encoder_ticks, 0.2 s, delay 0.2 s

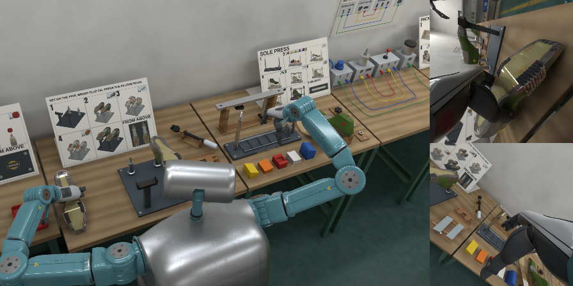R joints 54 127 -10 113 123 -73 13, 367 -432 310, 0 0 -100, 100 0 0, 96, tips 15 -12 123, 21 106 124, 4 106 125. L joints 89 75 -78 105 -69 46 98, 557 305 52, 56 0 -83, 1 100 0, 51, tips 16 -13 125, 21 -79 125, 4 -80 125. Torso joints 201. Base. Camera -572 400 1433, 60 -38 -70, -45 -89 9
2664,3489,1930,3335,3448,1222,2197,96,15,-12,123,21,106,124,4,106,125,3060,2899,1160,3246,1259,2571,3160,51,16,-13,125,21,-79,125,4,-80,125,201,0,0,2048

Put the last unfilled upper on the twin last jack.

2666,3489,1929,3335,3447,1222,2197,96,15,-12,123,21,106,124,4,106,125,3086,2893,1175,3236,1269,2620,3183,37,17,-43,118,20,-59,121,4,-70,123,201,0,0,2048
